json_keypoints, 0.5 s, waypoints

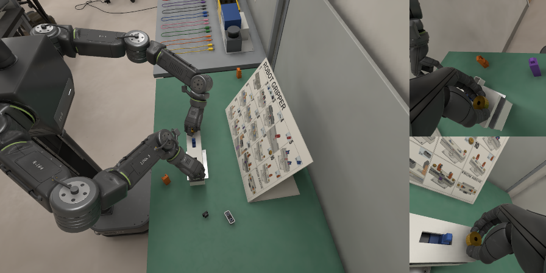R 553 -219 127, 0 0 -100, 88 -47 0, 18, tips 11 24 104, 20 55 105, 5 54 104, -8 36 47, -18 35 43. L 551 -22 127, 0 1 -100, 47 88 0, 18, tips 13 -24 104, 20 -53 105, 6 -54 105, -8 -35 47, -18 -35 43. Base. Camera 614 -592 912, -2 56 -83, 100 -7 -7
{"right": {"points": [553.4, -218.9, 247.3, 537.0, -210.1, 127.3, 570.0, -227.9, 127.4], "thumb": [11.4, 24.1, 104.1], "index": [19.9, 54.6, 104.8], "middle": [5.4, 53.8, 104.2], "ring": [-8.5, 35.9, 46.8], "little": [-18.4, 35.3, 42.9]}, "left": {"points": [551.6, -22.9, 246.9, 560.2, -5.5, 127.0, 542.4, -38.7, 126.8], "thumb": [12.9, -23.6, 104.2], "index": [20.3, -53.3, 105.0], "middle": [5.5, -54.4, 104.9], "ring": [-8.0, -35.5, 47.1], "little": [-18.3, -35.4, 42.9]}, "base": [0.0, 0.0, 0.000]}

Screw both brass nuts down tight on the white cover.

{"right": {"points": [554.6, -217.9, 247.9, 533.0, -226.9, 128.1, 574.6, -210.6, 127.7], "thumb": [11.9, 19.9, 104.5], "index": [19.9, 58.8, 105.0], "middle": [5.4, 56.7, 104.6], "ring": [-8.5, 36.1, 46.5], "little": [-17.9, 34.5, 42.8]}, "left": {"points": [552.1, -22.6, 247.1, 543.7, -1.8, 127.2, 560.1, -43.4, 127.1], "thumb": [12.5, -20.2, 104.5], "index": [20.8, -57.8, 105.4], "middle": [5.6, -58.7, 105.1], "ring": [-8.0, -34.5, 47.1], "little": [-18.1, -35.5, 43.0]}, "base": [0.1, 0.0, 0.000]}
